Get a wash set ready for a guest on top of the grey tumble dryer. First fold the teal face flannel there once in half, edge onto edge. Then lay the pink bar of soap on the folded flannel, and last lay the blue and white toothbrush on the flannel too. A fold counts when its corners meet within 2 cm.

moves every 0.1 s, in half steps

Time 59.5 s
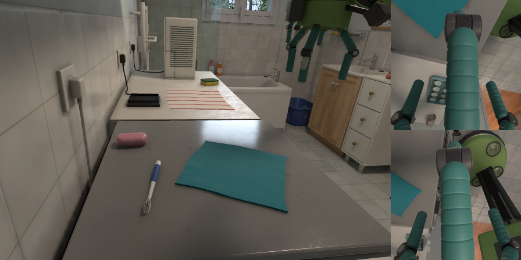C524 R586512463500600500560500580102e648468494 L557522370500600500560500580102e598475314

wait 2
L498502496500498500500
L495504489500496500500
L492510481500494502500
L489514475502490502500
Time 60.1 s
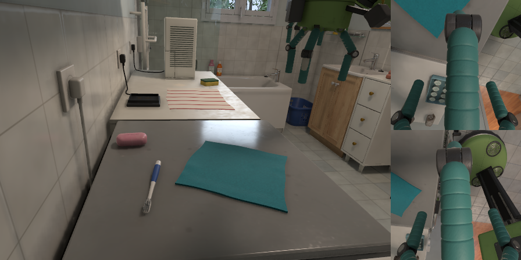C524 R586512463500600500560500580102e648468494 L556522368500600500558500581102e599476314

L487518468502488502500
L486524462502486502500
L487530458502484500500e514526479
L487536456502484500500e515532477
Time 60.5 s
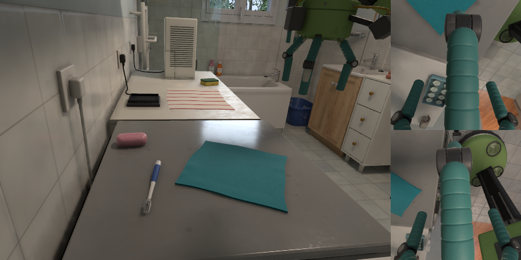C524 R586512463500600500560500580102e648468494 L554526363499600501553500585102e601480310

L485542456502482500500e513538477
L485548456502482500500e511544477
L486552460502484500500e508548479
L488556464500486498500e504550482
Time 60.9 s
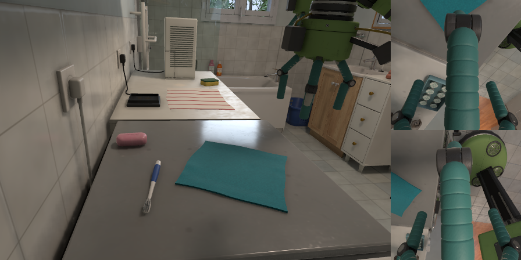C524 R586512463500600500560500580102e648468494 L551534355498600503542498591102e603487306

L489558471500488498500e502550486
L489560477500488498500e497552490
L490560483e497550492
L489560489498494498500e492546495
